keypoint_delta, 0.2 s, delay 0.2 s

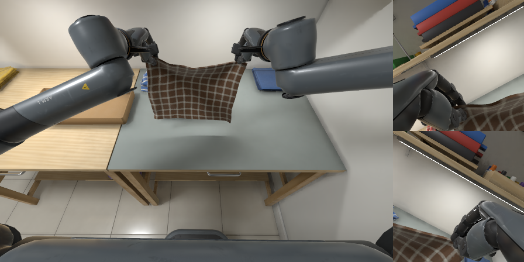R 132 287 473, -15 91 37, 7 -37 93, 0, tips 16 48 121, 24 54 123, 6 56 125, -14 43 57. L -134 288 475, 16 91 37, 5 37 -93, 0, tips 18 -40 122, 24 -58 125, 6 -55 124, -14 -43 57. Base. Head 1 54. Camera 628, 0 81 58, 100 0 0

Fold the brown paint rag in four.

R500497500501500500501500500t506526484i499485493m500483490r500500500 L500497500500500500500500500t503468483i498520491m500516491r500500500 B500500500 E497500
